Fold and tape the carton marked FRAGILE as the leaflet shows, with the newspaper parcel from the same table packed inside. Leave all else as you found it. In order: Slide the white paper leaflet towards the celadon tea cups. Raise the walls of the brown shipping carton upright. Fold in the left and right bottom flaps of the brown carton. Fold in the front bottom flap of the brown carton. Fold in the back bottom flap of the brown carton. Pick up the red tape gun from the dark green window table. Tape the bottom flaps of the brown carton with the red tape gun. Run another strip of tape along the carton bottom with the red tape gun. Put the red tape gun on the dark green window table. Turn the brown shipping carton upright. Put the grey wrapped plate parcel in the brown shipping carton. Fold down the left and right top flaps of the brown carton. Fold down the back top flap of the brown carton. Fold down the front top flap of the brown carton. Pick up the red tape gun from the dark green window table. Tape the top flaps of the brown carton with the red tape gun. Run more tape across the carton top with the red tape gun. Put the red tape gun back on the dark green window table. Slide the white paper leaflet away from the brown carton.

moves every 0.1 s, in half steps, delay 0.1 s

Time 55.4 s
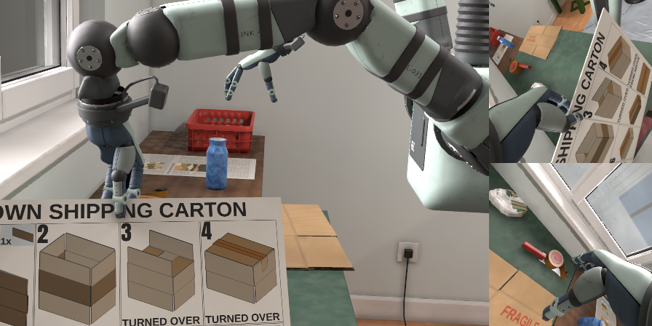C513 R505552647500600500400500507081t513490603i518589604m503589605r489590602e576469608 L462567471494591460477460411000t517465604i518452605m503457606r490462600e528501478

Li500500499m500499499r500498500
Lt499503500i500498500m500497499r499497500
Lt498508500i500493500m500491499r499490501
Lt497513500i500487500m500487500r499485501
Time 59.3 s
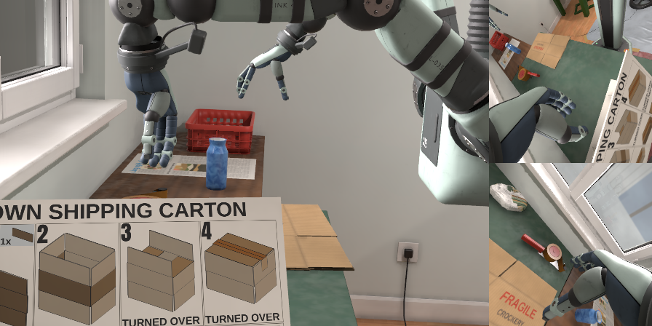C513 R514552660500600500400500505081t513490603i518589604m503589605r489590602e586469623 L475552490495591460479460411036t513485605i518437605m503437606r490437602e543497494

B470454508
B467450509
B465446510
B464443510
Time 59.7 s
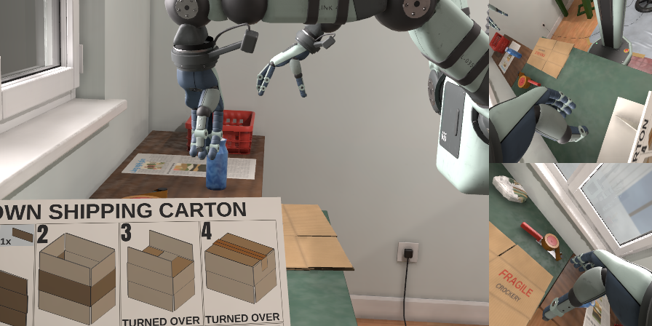C513 R527552678500600500400500502081t513490603i518589604m503589605r489590602e599469643 L492552507496591460482460410036t513485605i518437605m503437606r490437602e560497513

B463442510
B462441510
B461440511
B460441510
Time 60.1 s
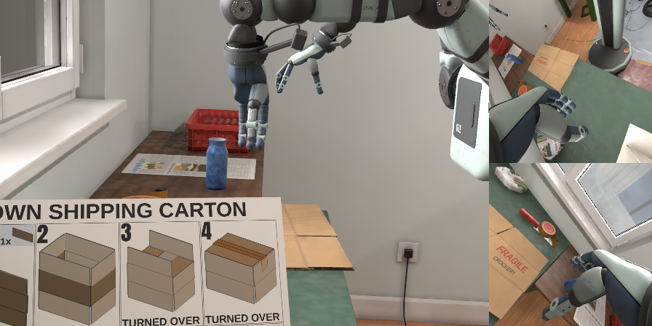C513 R537553702501600500400501499081t513490603i518589604m503589605r489590602e616469667 L508553529498591459484460410036t513485605i518437605m503437606r490437602e580495536

B461442510
B463444510
L505504505 B465445509
L491512511 B468448509
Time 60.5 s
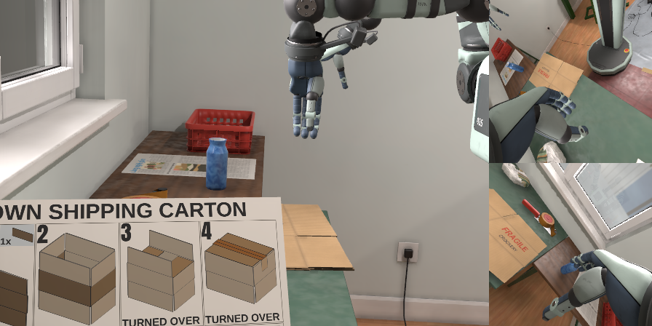C513 R556550721499600500400499496081t513490603i518589604m503589605r489590602e631469691 L532550548498592460488460409036t513485605i518437605m503437606r490437602e600494559

B472452508
B474457508
B476462507
B478468506
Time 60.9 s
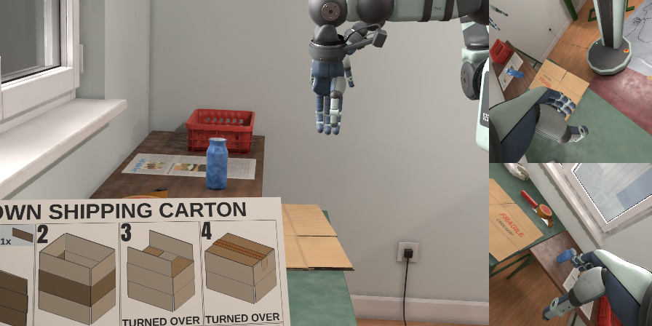C513 R563552740500600500400500494081t513490603i518589604m503589605r489590602e640469711 L543551566499591459490460409036t513485605i518437605m503437606r490436602e612494578

B482474505
B487479504
B491485502
B495492501
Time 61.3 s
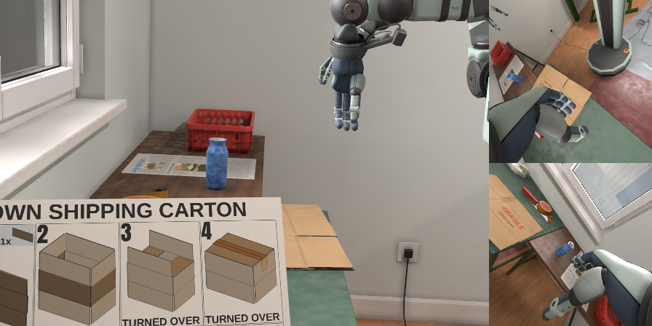C513 R568552749500600500400500492081t513490603i518589604m503589605r489590602e645469720 L550551575500591459491459409036t513485605i518437605m503437606r490436602e618495587

hold
hold
hold
hold
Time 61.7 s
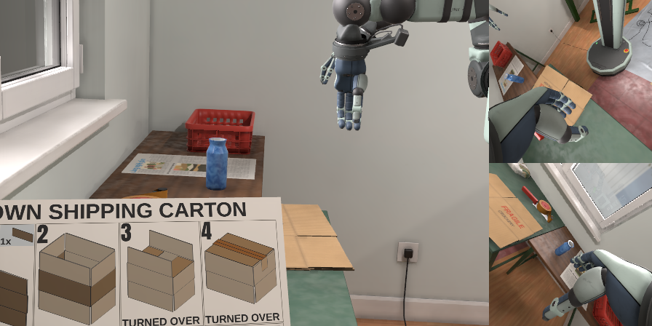C513 R568552748500600500400500492081t513490603i518589604m503589605r489590602e645469720 L550551575500591460491460409036t513485605i518437605m503437606r490436602e618495588

hold
L507498507
hold
hold
